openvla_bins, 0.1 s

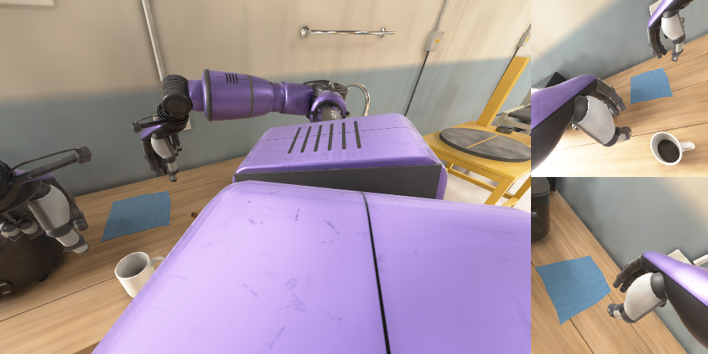R -381 -18 845, 1 85 53, -77 -33 54, 52, tips 26 43 218, 41 121 220, 11 121 219, -17 70 115, -37 68 104. L -459 142 530, 5 78 62, 70 41 -58, 52, tips 26 -43 217, 41 -121 220, 11 -121 219, -17 -70 115, -37 -68 104. Camera 1452, 1 -83 -56

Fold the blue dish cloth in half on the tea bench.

125 132 128 127 135 133 79 128 128 128 128 128 128 128 128 128 128 128 128 128 128 128 128 128 128 128 128 128 79 128 128 128 128 128 128 128 128 128 128 128 128 128 128 128
